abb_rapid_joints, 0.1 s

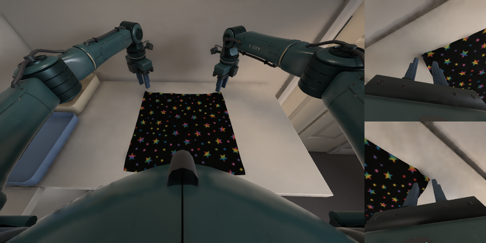R joints 89 17 -98 45 -85 83 -18, 625 -178 850, 0 0 -100, 72 -70 0, 34. L joints 84 13 -81 37 80 -90 -16, 637 175 860, 0 0 -100, -64 -77 0, 34. Torso joints 327. Base. Head 0 52. Camera 105 0 1249, 62 0 -78, 0 -100 0
T_ROB_R: MoveAbsJ [88.6,16.7,-98.2,44.5,-84.6,83.2,-18.3], vmax, fine, tool0;
T_ROB_R: g_MoveTo 34.0;
T_ROB_L: MoveAbsJ [83.8,12.9,-81.0,37.4,80.4,-89.9,-15.6], vmax, fine, tool0;
T_ROB_L: g_MoveTo 34.4;
Set_torso [327.3];
Set_base [0.0,0.0,0.0];
Set_head [0.0,51.5];

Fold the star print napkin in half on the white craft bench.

T_ROB_R: MoveAbsJ [87.6,16.4,-98.4,44.0,-84.9,82.2,-18.0], vmax, fine, tool0;
T_ROB_L: MoveAbsJ [82.9,12.0,-81.1,35.3,79.9,-88.6,-22.2], vmax, fine, tool0;
Set_base [-0.1,0.0,0.0];
Set_head [0.2,51.4];
